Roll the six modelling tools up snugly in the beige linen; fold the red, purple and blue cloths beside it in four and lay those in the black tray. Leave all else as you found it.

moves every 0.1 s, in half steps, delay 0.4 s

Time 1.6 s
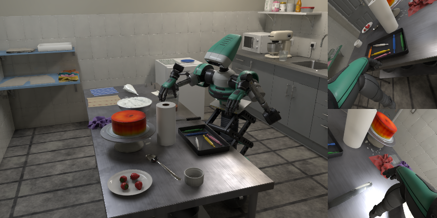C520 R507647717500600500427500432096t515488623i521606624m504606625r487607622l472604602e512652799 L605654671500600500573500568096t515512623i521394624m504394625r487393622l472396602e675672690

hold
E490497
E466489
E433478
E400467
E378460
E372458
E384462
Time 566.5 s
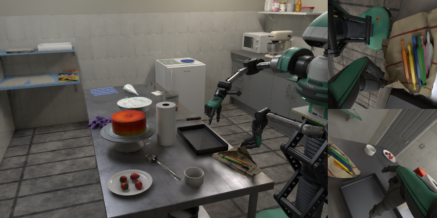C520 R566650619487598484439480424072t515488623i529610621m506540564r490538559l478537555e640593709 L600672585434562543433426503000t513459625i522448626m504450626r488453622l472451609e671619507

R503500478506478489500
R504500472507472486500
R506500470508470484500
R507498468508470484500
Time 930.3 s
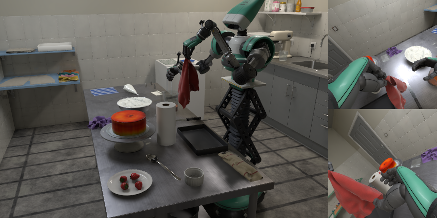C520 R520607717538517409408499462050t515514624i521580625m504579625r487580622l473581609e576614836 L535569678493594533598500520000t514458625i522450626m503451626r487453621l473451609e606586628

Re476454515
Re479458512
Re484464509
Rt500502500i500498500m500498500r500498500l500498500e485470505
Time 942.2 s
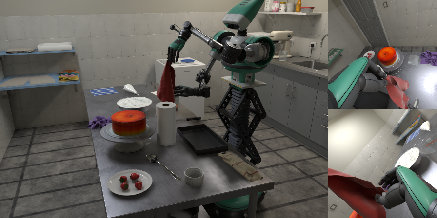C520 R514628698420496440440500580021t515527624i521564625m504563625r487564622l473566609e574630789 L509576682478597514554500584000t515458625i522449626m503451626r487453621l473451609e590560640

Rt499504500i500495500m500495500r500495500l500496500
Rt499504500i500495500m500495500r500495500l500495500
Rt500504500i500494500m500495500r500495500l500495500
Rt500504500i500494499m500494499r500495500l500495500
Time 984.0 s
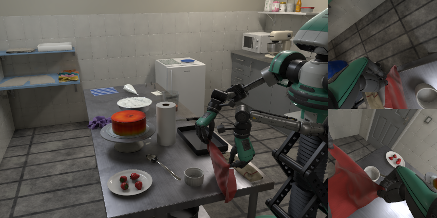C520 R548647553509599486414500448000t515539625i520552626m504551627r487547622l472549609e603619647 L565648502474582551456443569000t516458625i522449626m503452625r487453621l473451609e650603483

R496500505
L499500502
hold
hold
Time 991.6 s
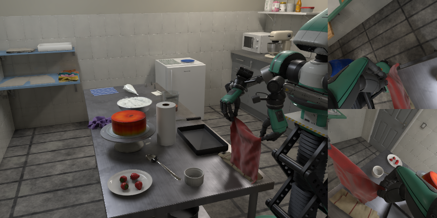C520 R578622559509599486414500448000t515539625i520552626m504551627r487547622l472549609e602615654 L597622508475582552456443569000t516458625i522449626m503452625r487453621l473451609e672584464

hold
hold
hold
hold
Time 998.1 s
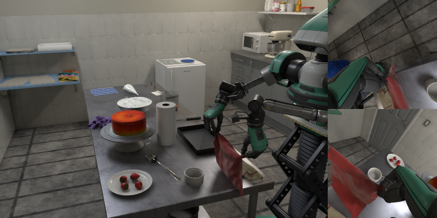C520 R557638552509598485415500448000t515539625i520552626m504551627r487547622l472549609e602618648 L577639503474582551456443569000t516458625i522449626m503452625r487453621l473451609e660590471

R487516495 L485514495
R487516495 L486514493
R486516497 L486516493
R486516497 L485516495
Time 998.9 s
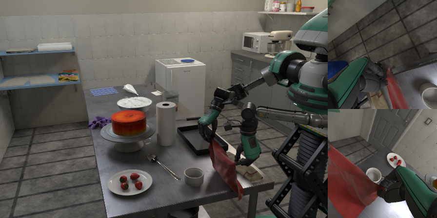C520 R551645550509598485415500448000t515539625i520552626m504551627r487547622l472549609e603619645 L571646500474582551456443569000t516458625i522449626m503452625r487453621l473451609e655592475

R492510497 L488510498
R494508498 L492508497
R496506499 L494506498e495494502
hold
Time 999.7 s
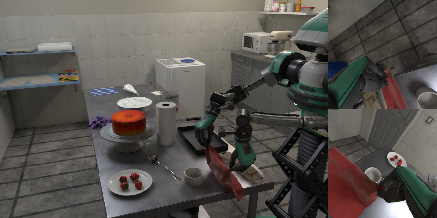C520 R547650549509598485415500448000t515539625i520552626m504551627r487547622l472549609e603620643 L566651498474582551456443569000t516458625i522449626m503452625r487453621l473451609e652593478

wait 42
R500500500 L498500499
R500502500 L496502499
R498504499 L492504497
R496508499 L489508496498500499500
R494510498 L487510495
R494512498 L483512494
R494512498 L483514494
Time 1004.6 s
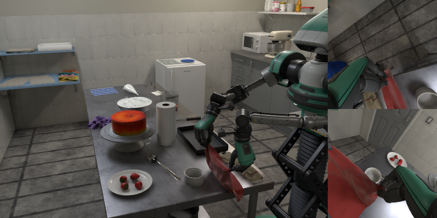C520 R547650548509598485415500448000t515539625i520552626m504551627r487547622l472549609e603620643 L566651498474582551456443569000t516458625i522449626m503452625r487453621l473451609e651593479

R492514497 L483514494
R492514497 L483512494
R494512498 L485510495
R498510499 L489510496
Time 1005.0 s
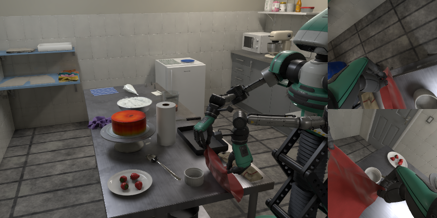C520 R546653548509598485415500448000t515539625i520552626m504551627r487547622l472549609e603620642 L562653497474582551456443570000t516458625i522449626m503452625r487453621l473451609e648594482

R503508499499502502500 L492508497
R508508501501502504500 L498508499
R513506505500500506500 L506506502
R519506507499500508500 L514506503
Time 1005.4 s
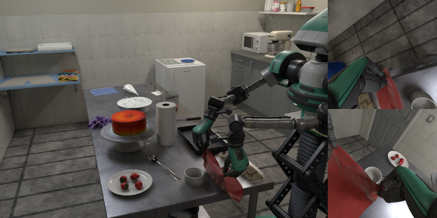C520 R545655548509598485415500448000t515539625i520552626m504551627r487547622l472549609e603621641 L559656496474582551456443569000t516458625i522449626m503452625r487453621l473451609e645594485

R521506507499502508500 L518504504
R523506506498502506500 L517504506
R524506504498502506500 L518506504502500501500
R521508505499502508500 L518508504502502501500
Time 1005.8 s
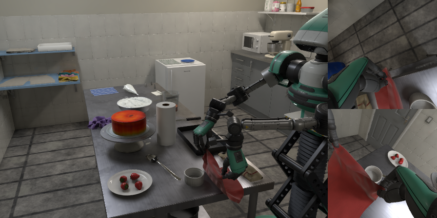C520 R546657548506599484414497448000t515539625i520552626m504551627r487547622l472549609e605623644 L559658496474582551456443570000t516458625i522449626m503452625r487453621l473451609e646595485

R521510505499502508500e509506518 L518510504503504503500
R521510505500504506500 L517510506503506503500
R521510505498504506500 L518512504503506503500
R522512504498504506500 L518512504503506503500
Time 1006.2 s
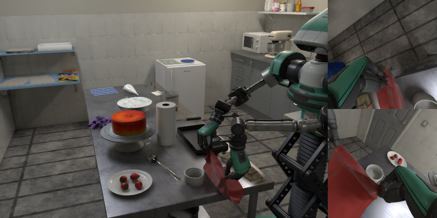C520 R551658549500599483414492450000t515539625i520552626m504551627r487547622l472549609e607625647 L563659497474582551456443569000t516458625i522449626m503452625r487453621l473451609e649596481

R521512505497506508500 L520512505504506506500
R521512505499506508500 L517510506504506506500
R520510505500504506500 L518510504503506503500
R518510504498504506500 L514510503503506503500
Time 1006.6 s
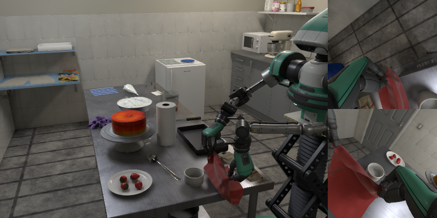C520 R555661550495598482413487452000t515539625i520552626m504551627r487547622l472549609e610627650 L566662498474580554460441570000t516458625i522449626m503452625r487453621l473451609e653598478

R515510505 L511508504503506503500
R512508502499502504500 L510506501
R506504500 L508504503501502503500
R504502499
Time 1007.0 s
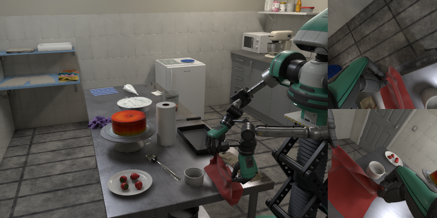C520 R559663551489598482412482455000t515539625i520552626m504550627r487547622l472549609e613630652 L570664499474578557465438570000t516458625i522449626m503452625r487453621l473451609e658600475

hold
hold
hold
hold
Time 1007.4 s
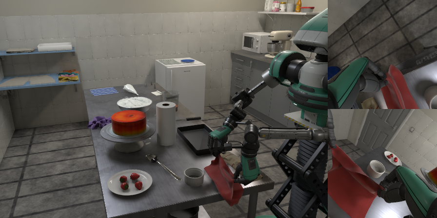C520 R561665552486597481412479457000t515539625i520552626m504550627r487547622l472549609e614631653 L572665500474577558468436570000t516458625i522449626m503452625r487453621l473451609e660600474

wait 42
R501500503499502502500 L502500501
R503502503 L504502501
R508506503501502503500 L508504501
R510506501501502503500 L510506501502502501500
R514510503501504504500 L512510502
R515514505499504504500 L513512505502504501500
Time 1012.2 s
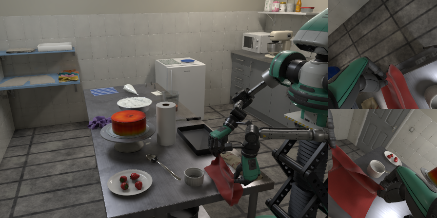C520 R561665552486597481412479458000t515539625i520552626m504550627r487547622l472549609e614631654 L572665500474577558468436570000t516458625i522449626m503452625r487453621l473451609e660601474

R515516505499504504500 L515512505e509498493
R515512505501504504500 L516512503502502501500
R518514504501504504500 L515510505502502501500
R518514504500504506500 L515512505503504499500
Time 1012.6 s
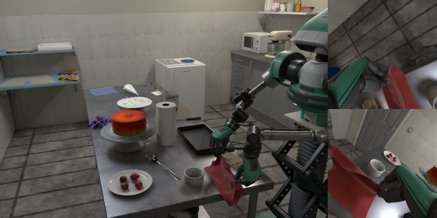C520 R563667552483597482412477459000t515539625i519552626m504550627r487547622l472549609e616633654 L574667500474576559469435570000t516458625i522449626m503452625r487453621l473451609e662601473

R518514504500504506500 L514512503
R515512505501504504500 L514512503502502501500
R516514503501504504500 L513512505502502501500
R514514503501504504500 L511514504502504501500
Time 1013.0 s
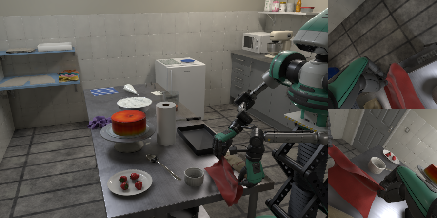C520 R566670553480596482411474462000t515539625i519552626m504550627r487547622l472549609e619635655 L577669501475575561471434570000t516458625i522449626m503452625r487453621l473451609e664602471

R512514502501504504500 L510516501
R511514504501504503500 L510514501500502500500
R511514504501504503500e506502500 L510514501
R511514504501504504500e506502500 L509514503500502500500
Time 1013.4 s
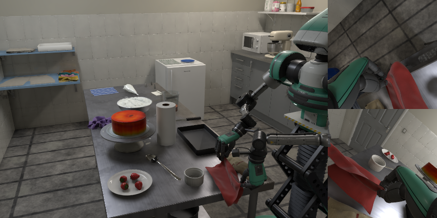C520 R570673554475595483411471464000t515539625i519552626m504550627r487547622l472549609e622637656 L580672502476575562472433569000t516458625i522449626m503452625r487453621l473451609e666603470

R511516504501506504500 L509514503
R512516502 L509514503500502500500
R510512501501504503500 L508512503
R508510501501504504500 L506510502500502500500
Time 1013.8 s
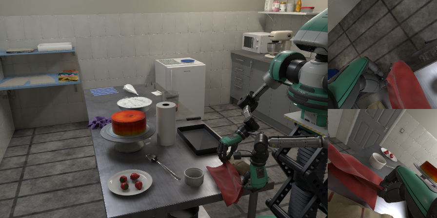C520 R572675555473595484411469467000t515539625i519552626m504550627r487547622l472549609e624638656 L582675502477575563473433570000t516458625i522449626m503452625r487453621l473451609e667604470

R506508500 L506506502
R504506501 L504504501
hold
hold
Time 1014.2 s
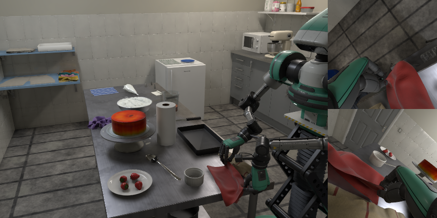C520 R574678556470594485411467470000t515539625i519552626m504550627r487547622l472549609e626640655 L584678503478574563474433570000t516458625i522449626m503452625r487453621l473451609e668605470

hold
R498500499 L500506500
R496502499501500498500 L500512500
R496504499501500496500 L498516499
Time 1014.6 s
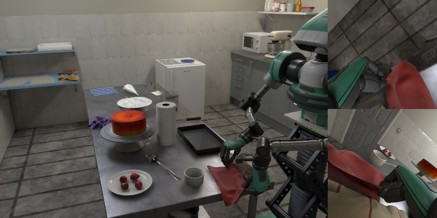C520 R574680556469594486411466470000t515539625i519552626m504550627r487547622l472549609e626640655 L584679503478575563475433570000t516458625i522449626m503452625r487453621l473451609e668605470

R498504499501500496500 L496516499499502502500
R498504499501500496500 L496516499
R496504501 L498514499
L500508500
R500502500
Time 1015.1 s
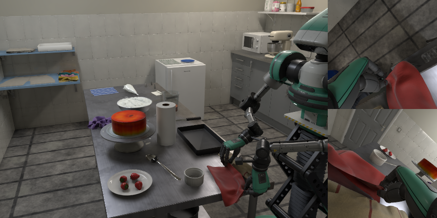C520 R574680555470594486410467470000t515539625i519552626m504550627r487547622l472549609e626640654 L584682503478574563475433570000t516458625i522449626m503452625r487453621l473451609e668606471

hold
hold
hold
hold
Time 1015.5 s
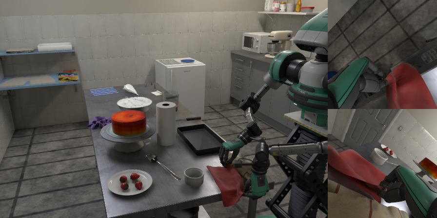C520 R573681555472595487410469470000t515539625i519552626m504550627r487547622l472549609e626640654 L583684503478574563476433570000t516458625i522449626m503452625r487453621l473451609e668607471

R498498499t502518493i500488496m500492496 L501500498t501483493m501504498r500500501l499500500
R496496499503500499500t502510496i501496498m500499497r499506501l499506501 L502500494t500492496i498505498m500497499r500493501l498494501
R494496498t501495499i502511501m500512499r499516501l499514501 L502500494t500509500i499489501m500486501r500487501l498483501
R492496497500500500500t500486500i501518501m500518499r500517500l500521500 L500500494t499519500i499486500m500482501r500478500l499478500
R492496497t500483500i500518499m500514499r500516499l501515500 L500502494t500520500i500482500m501480500r501484500l501484500
R494494498t500488501i500510499m500510500r501510499 L502502494t500513500i500487499m500488499r501492499l501492499
R497494497m500505500l501504499 L502502494r500495500l502496499
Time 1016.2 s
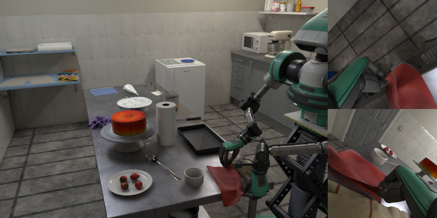C520 R573681555472595487410470470000t515539624i520552626m504551626r487551622l471553610e625640653 L584684502478575563476433571000t515459624i522448626m504450625r487449622l471448610e668607471

R497494497t500499500 L502500494t500501500m500499500
hold
Rl500501500
hold
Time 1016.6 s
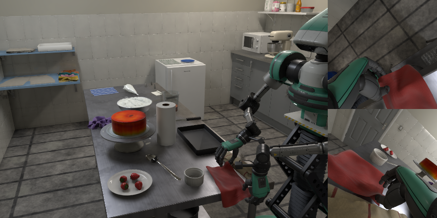C520 R571680555472595487410469470031t515523625i521570625m504569625r487569622l472570610e625640653 L584685501478574563476433570033t515478624i521430626m504429625r488431622l472428610e668607471

hold
hold
hold
hold
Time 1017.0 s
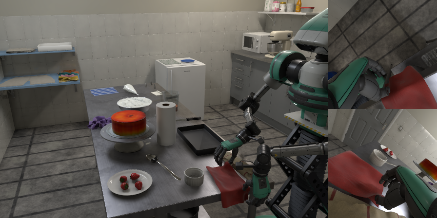C520 R571680554472595487410469470032t515523624i521570626m504571625r488571622l473573609e625640653 L584685500478574563476433570035t515478624i521428625m504428625r487428622l473426609e669607471

hold
hold
hold
hold
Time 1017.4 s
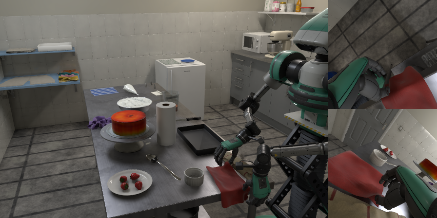C520 R571680554472595487410469470032t515523624i521570626m504571625r488571622l472573609e625640653 L584685501478574563476433570035t515478624i521428625m504428625r487428622l473426609e669607471

hold
hold
hold
hold
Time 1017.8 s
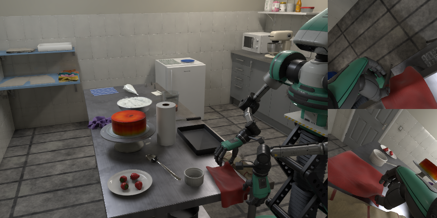C520 R571680554472595487410469470032t515523624i521570626m504571625r488571622l472573609e625640653 L584685501478574563476433570035t515478624i521428625m504428625r487428622l473426609e669607471

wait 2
R500498500 Lt500505500i500495500m500495500r500495500l500494500
R500494500 L501498498
R502490501 L501498496
R502486501 L503496492
R502484501 L503494491
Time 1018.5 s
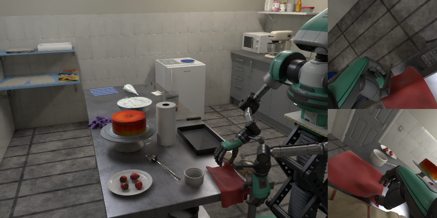C520 R571680554472595487410469470032t515523624i521570626m504571625r488571622l472573609e625640653 L584685501478574563476433570035t515478624i521428625m504428625r487428622l473426609e669607471

R502482501 L503494491
R504482501 L503494491
R503480503 L504494489
R501480504503496499500 L504492489496506501500
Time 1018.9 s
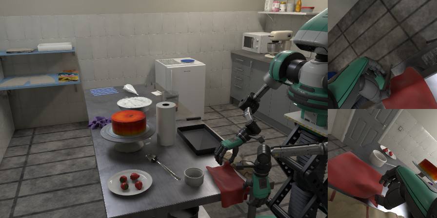C520 R571677554472595487410469470032t515523624i521570626m504571625r488571622l472573609e624639653 L584684499478575563476433570044t515483624i521423625m504424625r487423622l473420609e669607470

R500478506503494497500 L505492491493512502500
R501476509503490497500e483482517 L505492491488518504500
R500474511504488495500 L505490493485522505500
R500474513504486495500 L505488493483526507500
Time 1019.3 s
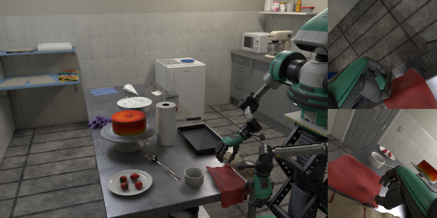C520 R572674555472595487410469469032t515523624i521570626m504571625r488571622l472573609e624639654 L585683497478575563476433571045t515483624i521423625m504424625r487423622l473420609e670606469

R500472513504486495500 L506488494483528507500
R500474513506484496500 L507490492483530507500e505484491
R500474511506484494500 L505490493483530507500
R499474510505484493500 L504490495481528506500
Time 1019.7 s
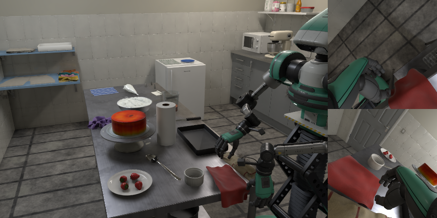C520 R572669557476596488412473462032t515523624i521570626m504571625r488571622l472573609e620635657 L586681495484580559489440579045t515483624i521423625m504424625r487423622l473420609e672604468

R500474511505484493500 L506490496481528506500
R500474511504484495500 L506490494483530507500
R500472511504486495500 L509490493483530507500
R500472511504486495500 L508490494482528509500
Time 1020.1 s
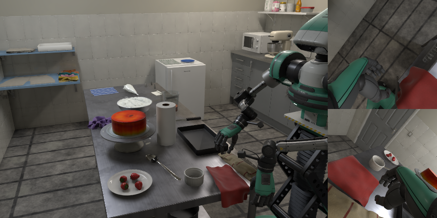C520 R572663559480597489416478451032t515523624i521570626m504571625r488571622l472573609e617630661 L588680493492586550509450586045t515483624i521423625m504424625r487423622l473420609e673601466

R499472510506484496500 L508490496482528509500
R499472510506484494500 L506490496481528506500
R498472512505484493500 L506490494481528506500
R500472513504484495500 L506490494483530507500
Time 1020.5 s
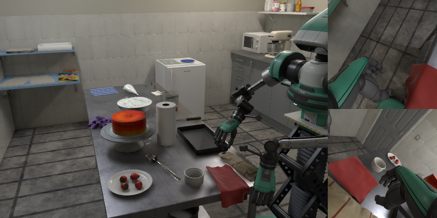C520 R572658561485598490421482442032t515523624i521570626m504571625r488571622l472573609e615626665 L589678492498592539530463588045t515483624i521423625m504424625r487423622l473420609e676600465

R500472513504484495500 L508488494483530507500
R500472513504486495500 L508488494483528507500
R500474513506486494500 L508490494482528509500e518486491
R500474511506484494500 L508492494482528509500
